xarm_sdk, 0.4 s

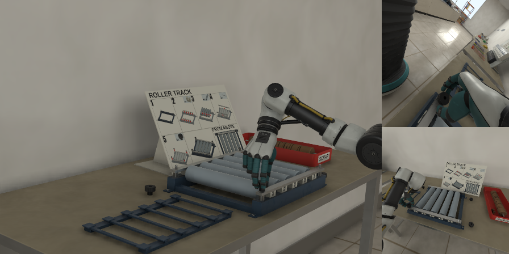R 503 -250 90, 0 0 -100, 1 100 0, 34, tips 15 21 124, 24 70 125, 6 70 126, -10 40 66, -21 39 60. Base. Camera 90 1221 532, 39 -90 -19, -91 -40 5
arm.set_servo_cartesian([502.7, -249.6, 90.4, 179.9, 0.0, 179.5])
arm.set_gripper_position(302)
arm.move_thumb(15.2, 21.0, 124.1)
arm.move_index(24.0, 70.4, 125.4)
arm.move_middle(6.0, 69.9, 125.6)
arm.move_ring(-10.0, 40.5, 65.5)
arm.move_little(-21.1, 38.9, 59.6)
base.move(0.0, 0.0, 0.0)

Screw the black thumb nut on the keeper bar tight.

arm.set_servo_cartesian([502.5, -249.6, 90.4, 179.9, 0.0, 179.4])
arm.set_gripper_position(109)
arm.move_thumb(15.3, 26.8, 124.1)
arm.move_index(24.0, 61.9, 125.5)
arm.move_middle(6.0, 66.6, 124.9)
arm.move_ring(-10.0, 40.5, 65.7)
arm.move_little(-20.9, 39.5, 59.6)
base.move(-0.1, 0.1, 0.0)
